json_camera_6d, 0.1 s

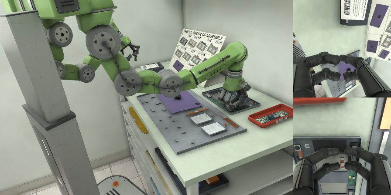R 398 39 991, 12 89 45, -93 26 -25, 9, tips 18 -13 131, 18 12 130, -18 12 130, -18 -13 130. L -68 -229 1278, 59 72 36, 79 -60 -9, 0, tips 0 0 147, 18 -11 108, -18 -11 108, -18 11 109. Base. Camera 540, -12 -89 -45
{"right": {"position": [0.398, 0.039, 0.991], "rotation": [0.339, 0.387, -0.857, -0.933, 0.256, -0.254], "gripper": 0.009, "thumb": [0.018, -0.013, 0.131], "index": [0.018, 0.012, 0.130], "middle": [-0.018, 0.012, 0.130], "ring": [-0.018, -0.013, 0.130]}, "left": {"position": [-0.068, -0.229, 1.278], "rotation": [-0.148, -0.336, 0.930, 0.793, -0.602, -0.091], "gripper": 0.000, "thumb": [0.000, 0.000, 0.147], "index": [0.018, -0.011, 0.108], "middle": [-0.018, -0.011, 0.108], "ring": [-0.018, 0.011, 0.109]}, "base": [0.000, 0.000, 0.000]}

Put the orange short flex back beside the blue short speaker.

{"right": {"position": [0.397, 0.042, 0.992], "rotation": [0.340, 0.387, -0.857, -0.933, 0.256, -0.254], "gripper": 0.009, "thumb": [0.018, -0.012, 0.131], "index": [0.018, 0.013, 0.131], "middle": [-0.018, 0.012, 0.130], "ring": [-0.018, -0.014, 0.130]}, "left": {"position": [-0.068, -0.229, 1.279], "rotation": [-0.148, -0.336, 0.930, 0.793, -0.602, -0.091], "gripper": 0.000, "thumb": [0.000, 0.000, 0.147], "index": [0.018, -0.012, 0.108], "middle": [-0.018, -0.011, 0.108], "ring": [-0.018, 0.011, 0.109]}, "base": [0.000, 0.000, 0.000]}
